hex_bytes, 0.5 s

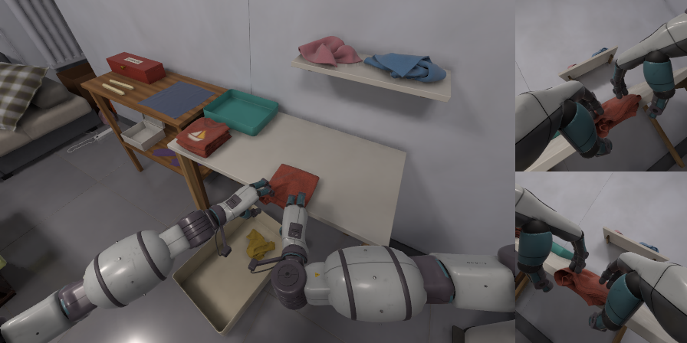R 113 622 374, 15 72 68, 20 -69 69, 69, tips 21 13 153, 30 103 155, 5 103 155. L 20 626 422, 53 72 45, -51 69 -52, 56, tips 21 -20 153, 30 -96 155, 6 -96 155. Base. Head 12 48. Camera 1381, 0 74 67, 100 0 0

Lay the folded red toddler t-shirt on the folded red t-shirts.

7FB7F88506827B97A84C27FE7AA80080185F8007FF86480081A7947B893E7B68375F67FE8728008007938007FF792800800800800800800
